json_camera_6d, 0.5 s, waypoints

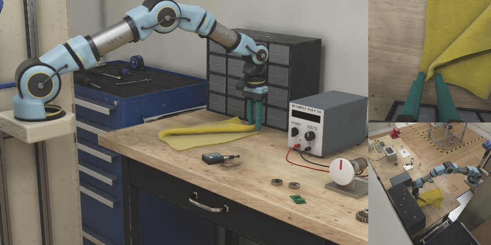R 236 10 2048, 3 96 29, -67 -19 71, 21. Camera 1501, -1 -96 -28
{"arm": {"position": [0.236, 0.010, 2.048], "rotation": [-0.738, 0.217, -0.639, -0.675, -0.194, 0.712], "gripper": 0.021}}

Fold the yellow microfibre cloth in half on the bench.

{"arm": {"position": [0.233, -0.010, 2.043], "rotation": [-0.737, 0.218, -0.640, -0.675, -0.193, 0.712], "gripper": 0.030}}
